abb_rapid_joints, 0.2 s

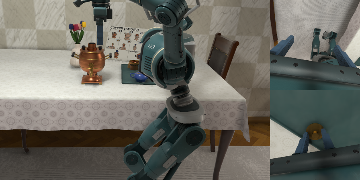R joints 65 140 -116 90 -66 50 -114, -67 -662 810, 0 0 -100, 77 -63 0, 34. L joints -13 143 46 95 145 -101 40, 352 224 1230, 0 0 -100, 0 -100 0, 110. Torso joints 342. Base. Camera 334 1353 1466, -11 -92 -37, -99 9 5
T_ROB_R: MoveAbsJ [65.2,139.9,-115.7,90.4,-65.9,50.1,-113.6], vmax, fine, tool0;
T_ROB_R: g_MoveTo 34.1;
T_ROB_L: MoveAbsJ [-12.8,143.5,46.0,95.3,145.0,-100.9,40.0], vmax, fine, tool0;
T_ROB_L: g_MoveTo 110.0;
Set_torso [342.0];
Set_base [0.0,0.0,0.0];

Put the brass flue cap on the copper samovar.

T_ROB_R: g_MoveTo 29.1;
Set_base [0.1,0.1,0.0];
